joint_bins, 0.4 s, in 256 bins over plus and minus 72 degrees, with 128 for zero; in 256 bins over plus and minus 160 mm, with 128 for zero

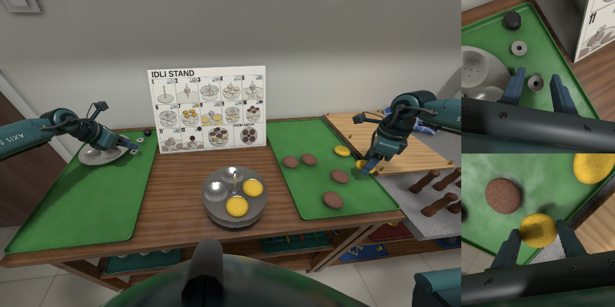R joints 104 73 -117 86 -85 76 -38, 449 -480 64, 0 0 -100, 77 -64 0, 55. L joints 82 51 -95 70 -72 43 -32, 638 303 60, 47 -39 -79, -65 -76 0, 39. Torso joints 327. Base. Camera 111 -9 480, 72 -8 -69, -11 -99 0

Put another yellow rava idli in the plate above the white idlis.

131 126 132 145 126 133 147 122 128 128 128 128 128 128 128 90 128 128 128 128
